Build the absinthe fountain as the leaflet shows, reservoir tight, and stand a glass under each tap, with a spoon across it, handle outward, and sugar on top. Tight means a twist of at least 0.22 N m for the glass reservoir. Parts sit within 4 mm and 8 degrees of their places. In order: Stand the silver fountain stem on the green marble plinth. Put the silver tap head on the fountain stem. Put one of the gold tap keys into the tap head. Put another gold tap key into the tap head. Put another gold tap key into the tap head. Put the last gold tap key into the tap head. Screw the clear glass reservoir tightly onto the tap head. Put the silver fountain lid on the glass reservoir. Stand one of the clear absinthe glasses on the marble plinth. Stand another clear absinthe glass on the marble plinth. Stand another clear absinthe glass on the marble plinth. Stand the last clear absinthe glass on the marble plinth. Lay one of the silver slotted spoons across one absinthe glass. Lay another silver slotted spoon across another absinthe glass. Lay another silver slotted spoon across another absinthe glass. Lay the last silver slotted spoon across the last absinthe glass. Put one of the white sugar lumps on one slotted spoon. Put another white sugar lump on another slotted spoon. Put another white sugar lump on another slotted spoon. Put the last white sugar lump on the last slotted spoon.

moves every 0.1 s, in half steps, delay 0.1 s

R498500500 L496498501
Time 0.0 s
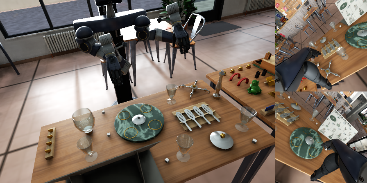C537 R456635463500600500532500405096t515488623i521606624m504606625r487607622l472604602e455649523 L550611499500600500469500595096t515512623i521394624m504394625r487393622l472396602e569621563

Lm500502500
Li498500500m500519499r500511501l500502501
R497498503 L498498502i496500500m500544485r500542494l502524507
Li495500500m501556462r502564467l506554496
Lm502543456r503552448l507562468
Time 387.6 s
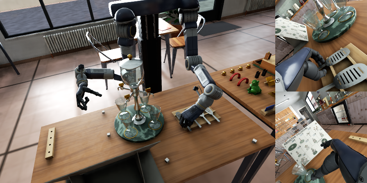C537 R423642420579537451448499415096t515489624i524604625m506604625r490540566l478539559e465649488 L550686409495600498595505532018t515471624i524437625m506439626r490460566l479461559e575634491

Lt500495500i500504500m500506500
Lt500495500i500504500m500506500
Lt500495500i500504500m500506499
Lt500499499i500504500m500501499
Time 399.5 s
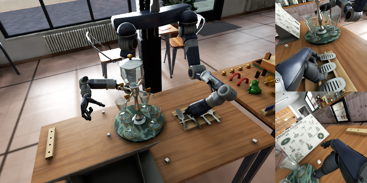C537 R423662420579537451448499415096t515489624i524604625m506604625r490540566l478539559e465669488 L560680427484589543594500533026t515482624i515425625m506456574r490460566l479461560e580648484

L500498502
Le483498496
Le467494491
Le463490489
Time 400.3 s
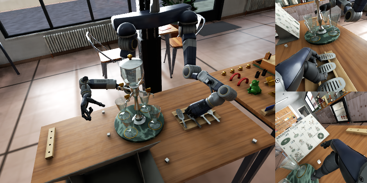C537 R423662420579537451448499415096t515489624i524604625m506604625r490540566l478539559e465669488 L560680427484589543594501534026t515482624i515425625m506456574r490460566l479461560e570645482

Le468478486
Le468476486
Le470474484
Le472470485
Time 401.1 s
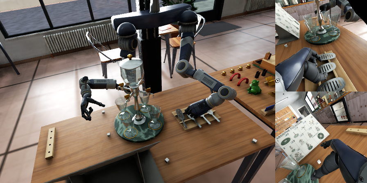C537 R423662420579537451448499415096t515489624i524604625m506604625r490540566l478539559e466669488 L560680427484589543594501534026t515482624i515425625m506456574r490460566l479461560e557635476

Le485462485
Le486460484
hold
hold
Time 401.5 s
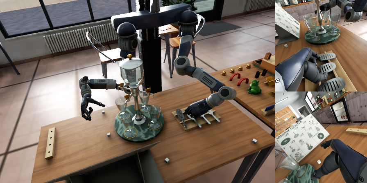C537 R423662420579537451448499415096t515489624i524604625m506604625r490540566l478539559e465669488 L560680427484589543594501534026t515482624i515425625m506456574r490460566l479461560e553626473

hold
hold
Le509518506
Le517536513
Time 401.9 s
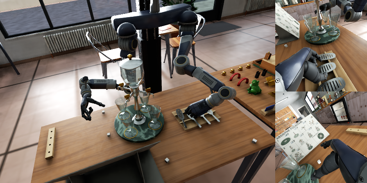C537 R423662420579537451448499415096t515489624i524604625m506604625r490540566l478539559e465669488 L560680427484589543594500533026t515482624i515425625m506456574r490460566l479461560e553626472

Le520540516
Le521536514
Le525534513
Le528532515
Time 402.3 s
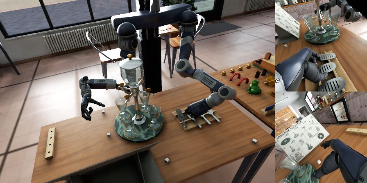C537 R423662420579537451448499415096t515489624i524604625m506604625r490540566l478539559e465669488 L560680427485589543594500533026t515482624i515425625m506456574r490460566l479461560e556634475

Le528528515
Le529526512
Le531524512
Le533522511
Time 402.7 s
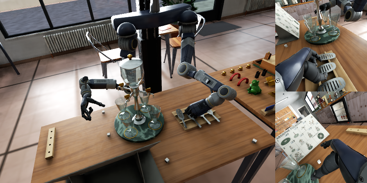C537 R423662420579537451448499415096t515489624i524604625m506604625r490540566l478539559e466669488 L560680427485589543594500533026t515482624i515425625m506456574r490460566l479461560e562640478

Le535520511
Le537518511
Le537514511
Le537512511
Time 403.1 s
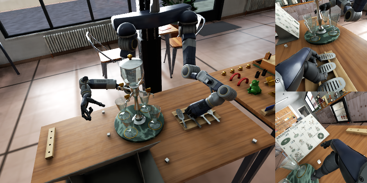C537 R423662420579537451448499415096t515489624i524604625m506604625r490540566l478539559e465669488 L560680427485589543594500533026t515482624i515425625m506456574r490460566l479461560e569645481

Le530508508
hold
hold
L500502502
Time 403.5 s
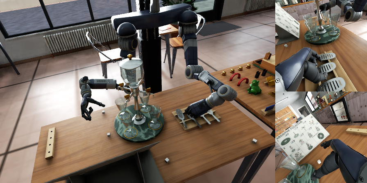C537 R423662420579537451448499415096t515489624i524604625m506604625r490540566l478539559e465669488 L560680427485589543594500533026t515482624i515425625m506456574r490460566l479461560e575647483

L500506502
L501514504
L501518504
L499520504
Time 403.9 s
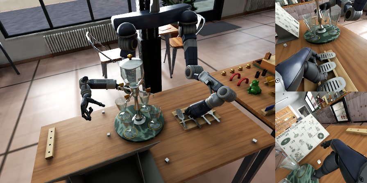C537 R423662420579537451448499415096t515489624i524604625m506604625r490540566l478539559e465669488 L560682427484589543594500533026t515482624i515425625m506456574r490460566l479461560e575647483

L499520504
L498516502
L500510502
hold
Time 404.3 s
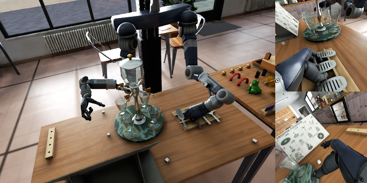C537 R423662420579537451448499415096t515489624i524604625m506604625r490540566l478539559e465669488 L560686427484589543594500533026t515482624i515425625m506456574r490460566l479461560e575648484

hold
hold
L500502502
L500504502
hold
L501504504t499500501
Li499499500
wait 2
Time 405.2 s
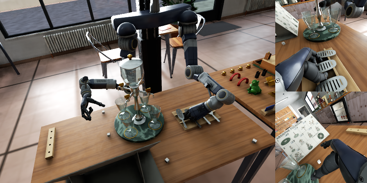C537 R423662420579537451448499415096t515489624i524604625m506604625r490540566l478539559e465669488 L560687427485589543594500533026t516482624i515425625m506456574r490460566l479461560e575648484

L501504504
L501502504t498500500
L501500504
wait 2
Lt499494500i500505500
hold
Li500506500
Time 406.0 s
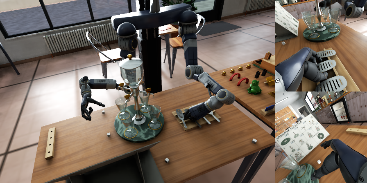C537 R423662420579537451448499415096t515489624i524604625m506604625r490540566l478539559e465669488 L560686427485589543594500533025t515481625i515425626m506456574r490460566l479461560e575648484

Lt499493499i500506500
Lt499493499i500501500
Li501505499r500499499l500500499
Lt500488497i501511497m500500497r500500497l500500497
Lt501485496i502516496
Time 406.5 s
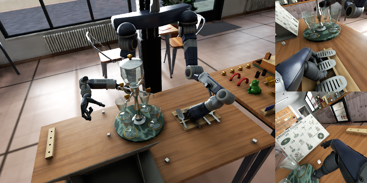C537 R423662420579537451448499415096t515489624i524604625m506604625r490540566l478539559e465669488 L560686427485589543594500533019t516476625i515429626m506457574r490460566l479461560e575648484

Lm500500497r500500497l501500497
Lt501484496m500500497r500500497l501499498
Lt500489498i501511498m500500497r500500497l501499498
Lt500493499i501507499m500500497r500500497l500500498
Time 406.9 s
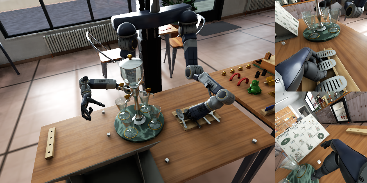C537 R423662420579537451448499415096t515489624i524604625m506604625r490540566l478539559e465669488 L560687427485589543594500533018t516475624i515430625m506456570r491460562l479460556e575648484

Li501508499m500500497r500500497l500500498
Lt500491498i501510498m500500497l500500498
Lt500489497i501512497m500500497r499499498l500499498
Lt500487497i501513497m500500497l500499498
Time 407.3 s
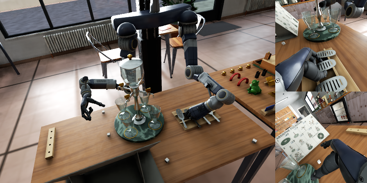C537 R423662420579537451448499415096t515489624i524604625m506604625r490540566l478539559e465669488 L560686427485589543594500533018t516476625i515430626m506456566r491460559l479460553e575648484

Lt500489498i501511498r500499498
L500498502t500493499i501507499m500499499r500499499
L500494502t500491498i502508498r500498499
L502492502t500493499i501507499
L500488502
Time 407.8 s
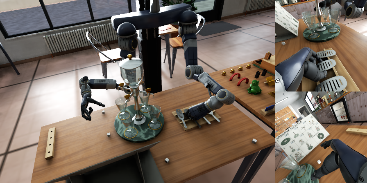C537 R423662420579537451448499415096t515489624i524604625m506604625r490540566l478539559e465669488 L560686427485589543594500533019t515476625i515430626m506456564r490459557l478459552e575648484

L500488502m500500501r500500501l500500501
L500490502i501508498
L500492502
hold
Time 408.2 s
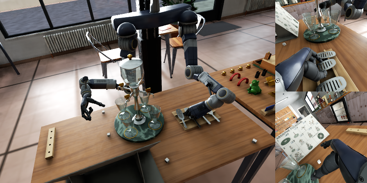C537 R423662420579537451448499415096t515489624i524604625m506604625r490540566l478539559e465669488 L560684427485589543594500533019t515476625i515430626m506456564r490458557l478459552e575648484

hold
hold
hold
hold
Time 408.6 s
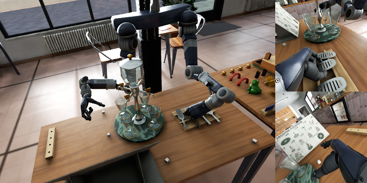C537 R423662420579537451448499415096t515489624i524604625m506604625r490540566l478539559e465669488 L560684427484589543594500533019t515477625i515430625m506455565r490458558l478459552e575648484

hold
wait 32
Lt501492498i501507499
hold
hold
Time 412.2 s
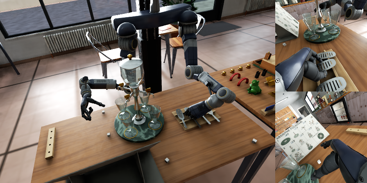C537 R423662420579537451448499415096t515489624i524604625m506604625r490540566l478539559e465669488 L560684427484589543594500533019t515477625i515430625m506455565r490458558l478459552e575648484

hold
hold
L500492502
L500484500500498500500
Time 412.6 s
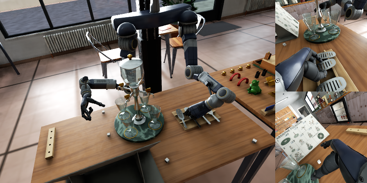C537 R423662420579537451448499415096t515489624i524604625m506604625r490540566l478539559e465669488 L560684427484589543594500533019t516476624i515429626m506455565r490458558l478459552e575648484

L498468500498494500500
L496456501498490502500
L491452498500488502500
L487450495500488502500
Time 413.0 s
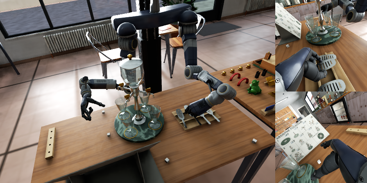C537 R423662420579537451448499415096t515489624i524604625m506604625r490540566l478539559e465669488 L559678427482589541593501537019t516476624i515429626m506455565r490458558l478459552e574648484

L475448489500484500500
L466446485500482500500
L462446484500482502500
L461448482498480502500
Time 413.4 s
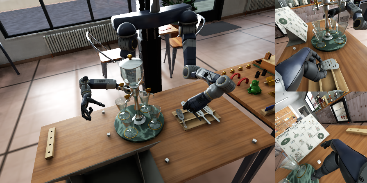C537 R423662420579537451448499415096t515489624i524604625m506604625r490540566l478539559e465669488 L554667424477589539588501548019t516476624i515429626m506455565r490458558l478459552e570647483

L459450482500480500500
L457452483500480500500
L457454481500478500500
L455458483500478500500
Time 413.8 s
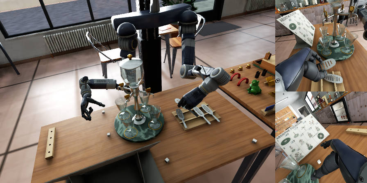C537 R423662420579537451448499415096t515489624i524604625m506604625r490540566l478539559e465669488 L544656419471589535580502560019t516476624i515429626m506455565r490458558l478459552e565644481

L454466485498480500500
L454474487498480500500
L452484488500480500500
L451494490500482500500
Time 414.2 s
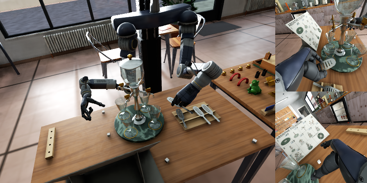C537 R423662420579537451448499415096t515489624i524604625m506604625r490540566l478539559e465669488 L534649415466589530569502572019t516476624i515429626m506455565r490458558l478459552e560643481

L451500492500482500500
L453502492498480500500
L451504492498480500500
L452504494500482500500
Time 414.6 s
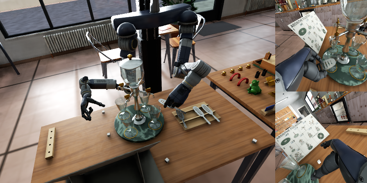C537 R423662420579537451448499415096t515489624i524604625m506604625r490540566l478539559e466669488 L523648412462589525558502581019t516476624i515429626m506455565r490458558l478459552e554645484

L454502495500482500500e470504515
L458502497500484500500
L471502498498488500500
L484500499498492500500
